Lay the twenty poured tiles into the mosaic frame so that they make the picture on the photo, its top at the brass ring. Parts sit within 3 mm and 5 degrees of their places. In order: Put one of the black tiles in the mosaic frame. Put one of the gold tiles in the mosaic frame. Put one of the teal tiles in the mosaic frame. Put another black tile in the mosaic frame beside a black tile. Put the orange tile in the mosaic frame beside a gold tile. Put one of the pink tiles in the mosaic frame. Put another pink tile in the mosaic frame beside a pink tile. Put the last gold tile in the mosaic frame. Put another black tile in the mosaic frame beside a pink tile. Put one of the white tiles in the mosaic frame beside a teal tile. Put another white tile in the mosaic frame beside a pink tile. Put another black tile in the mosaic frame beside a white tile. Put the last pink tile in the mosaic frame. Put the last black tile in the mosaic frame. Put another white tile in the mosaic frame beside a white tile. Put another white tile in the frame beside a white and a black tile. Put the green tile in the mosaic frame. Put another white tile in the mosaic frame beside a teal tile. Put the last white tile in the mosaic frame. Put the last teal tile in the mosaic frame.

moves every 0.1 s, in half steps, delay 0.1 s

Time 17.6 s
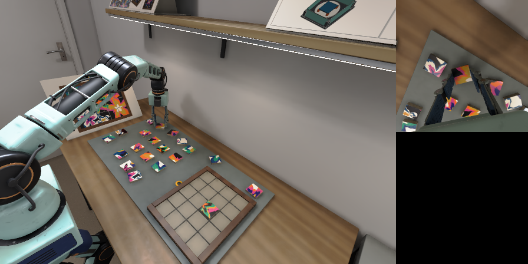C534 R459639479501600500600499499048e443544397

R506462492
R513462480500504500500
R533466452500510502500
R553474424500516502500
R568484404500518500500
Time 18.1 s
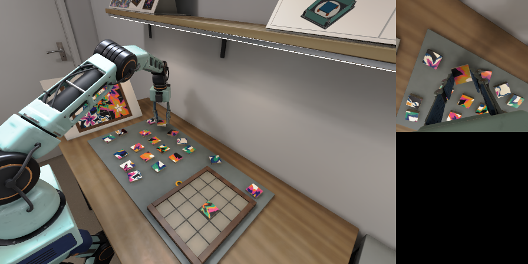C534 R464630472501600500600499494048e445535392

R573494397498520500500
R576498394498522500500
R575500392499522502500
R575498392498522500500
R576500394498522500500e529470435
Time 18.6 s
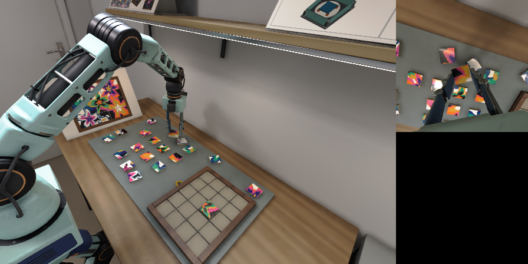C534 R484628443501600501597500474048e455518373

R573500397498520500500e527476437
R574500394498520500500
R576498394500522500500
R575500396500522500500
R576500394498520500500
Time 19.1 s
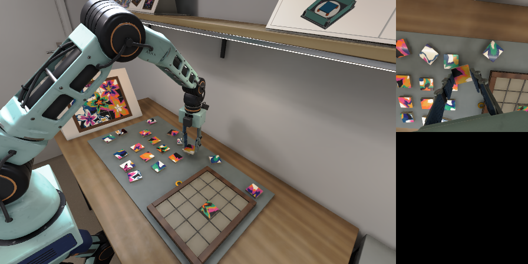C534 R503628417501600501590500457048e461511355

R576500394498520500500
R576500394500522500500
R574500394500522498500
R575502396500520498500
R573506399500520500500e529514451
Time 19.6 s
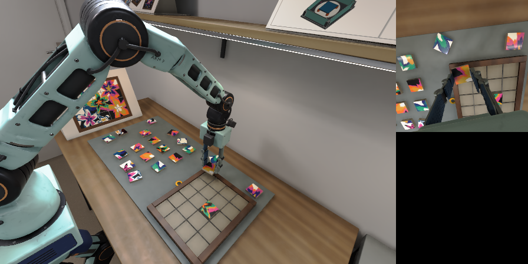C534 R525628385501600500578500438048e467509341

R562510412500518500500e528518458
R552512429498514499500
R532510457498510499500
R515510480
R504508491
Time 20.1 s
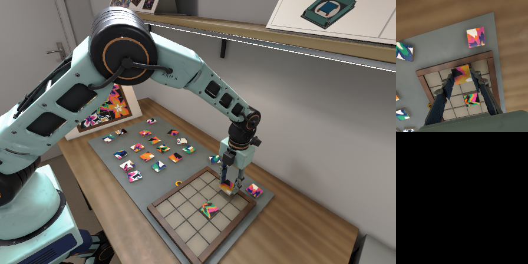C534 R538631367500600500570500428048e473513332

R501504498
R500502500
hold
hold
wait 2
R500508498
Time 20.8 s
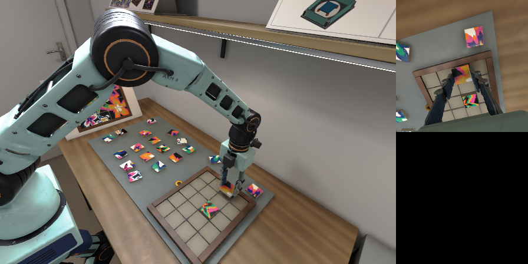C534 R539632366501600500570499428048e474514332

R497518497
R497520497
R500514498
R500508500
R500506502
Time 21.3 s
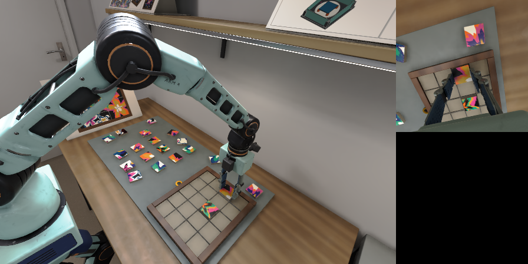C534 R539636365501600500570499428048e475515332

hold
hold
R500502500500500500515
R500502500500500500510
hold
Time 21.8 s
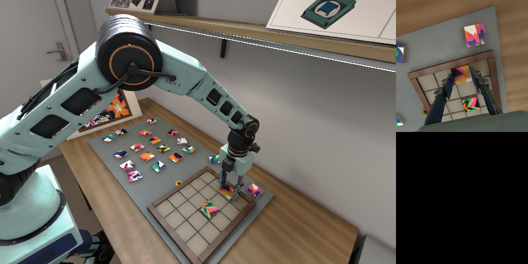C534 R539637365501600499569499428051e475516332

hold
hold
hold
R500490500
R499480502
R498474509502504500500
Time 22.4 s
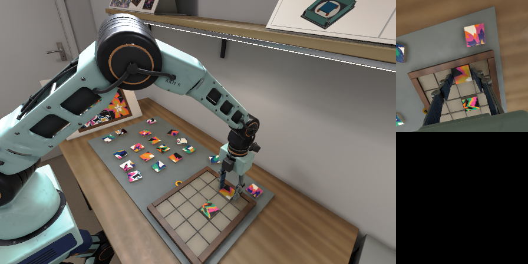C534 R539635365501600499570499428058e475515332

R495472522500508500500
R491474552500516500500
R488480584500526500500
R485490603500532500500
R481498610500536500500
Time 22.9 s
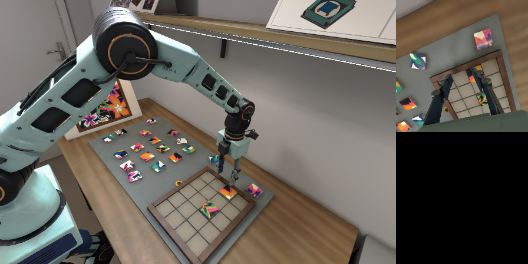C534 R537629376501600500560500420058e472514338

R480504617500538500500
R483510612500536500500
R484516597500530500500
R487518578500524500500
R492518550502516500500
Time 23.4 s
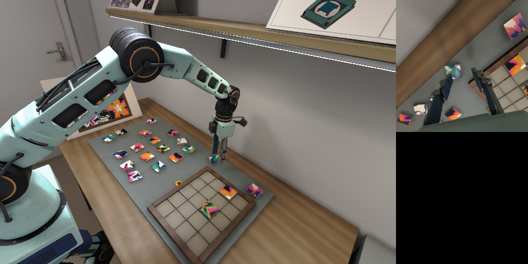C534 R532631408500600499528499404058e470522357

R496518524502508500500
R500512506
R500506502
R500502500
hold
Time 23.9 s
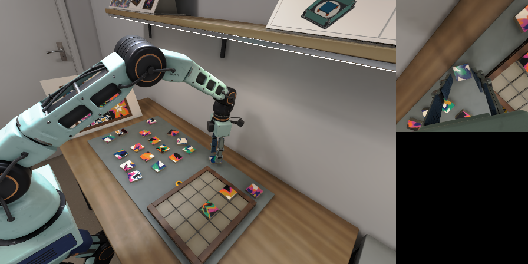C534 R531635413500600500523499403058e471526362

hold
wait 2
R500512500500502500500
R502524500
R500524500500502500500
R500514498
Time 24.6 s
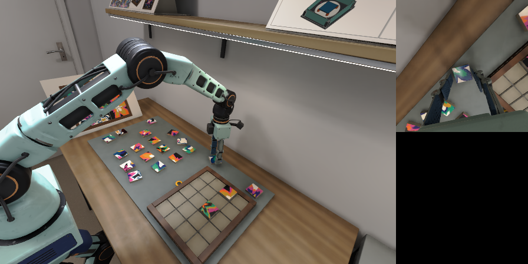C534 R531638413500600500522500402058e471527362

R500506498
hold
hold
R500500500500500500482
hold
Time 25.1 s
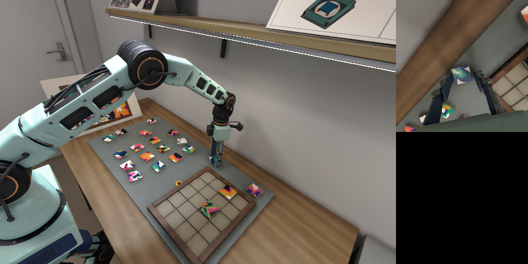C534 R531639413501600500522500402058e471528363

hold
hold
hold
hold
hold
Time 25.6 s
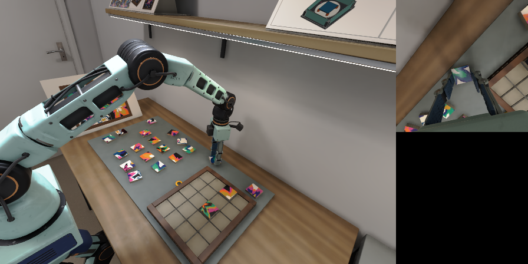C534 R531639413500600500522500402048e471528363

hold
R500486500
R500472500
R496462491500498500500
R488462476500496500500
R472466447500488500500e482444455
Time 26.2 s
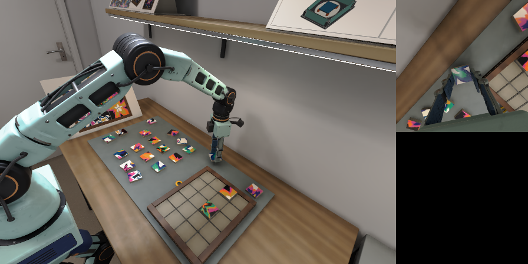C534 R531634412501600500522500402048e470525361

R456474416499482502500
R446484394499478502500
R440492387500476502500
R439498382499476502500
R439500382499476502500
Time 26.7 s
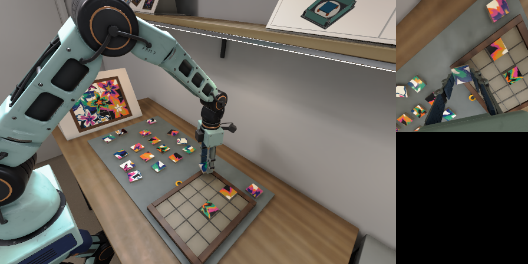C534 R519628389501600500538500408048e462507345

R439500383499476502500
R439500382498474500500
R439504382498474500500
R441506389499476502500
R448508404499480502500
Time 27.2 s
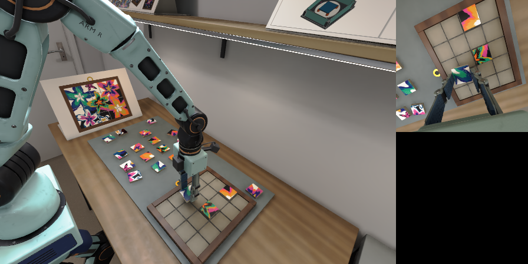C534 R500629354501600501561500421048e449493328

R459510420498484500500
R475512451498490500500
R488512476
R496508493
R500506498
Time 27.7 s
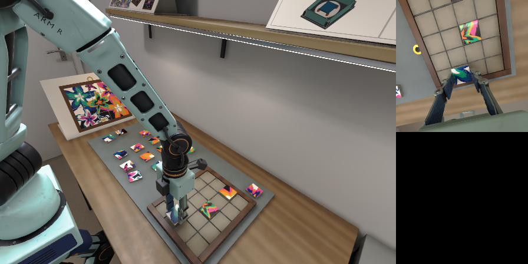C534 R492632339500600500569500428048e444490321

hold
R500500500500498500500
hold
R500500500500500500500
hold
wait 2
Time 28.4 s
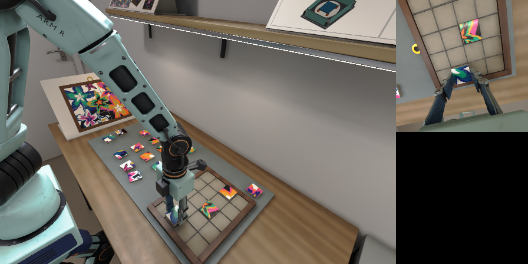C534 R492632339500600500570500428048e444491321

R498504500
R496506499
R498510499
R498512499
R500514500
R500512500
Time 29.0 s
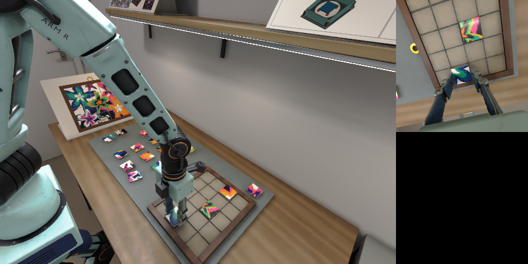C534 R491635338500600500570500428048e446491321

R500508500
R500506500
hold
hold
R500502500500500500515
